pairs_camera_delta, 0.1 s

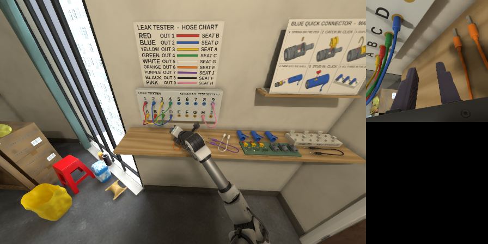R -50 54 699, -44 -14 89, 69 58 43, 27. Base. Camera 1365, 0 -84 -54

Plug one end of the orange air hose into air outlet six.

position x=-1 y=+19 z=+4 rotation rx=+2.0 ry=+11.7 rz=-12.7 grip=-4 | base forward=+0 left=+0 turn_left=+0.0
